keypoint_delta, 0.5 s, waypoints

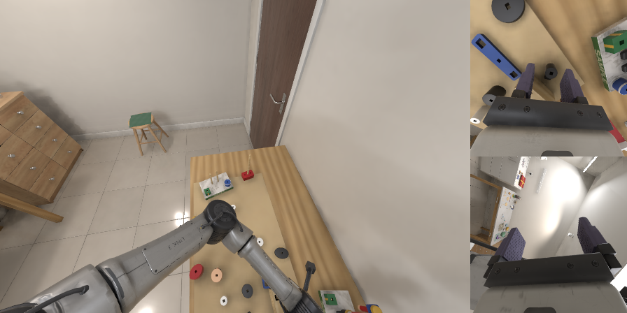R 83 -156 -465, -81 20 -56, 15 -84 -52, 94. L 214 736 -23, 18 96 22, 77 1 -64, 47. Base. Head 25 51. Camera 832, 0 78 63, 100 0 0

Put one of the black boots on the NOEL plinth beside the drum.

R501500500498499501499500500 L506499490500500494503501497 B500500500
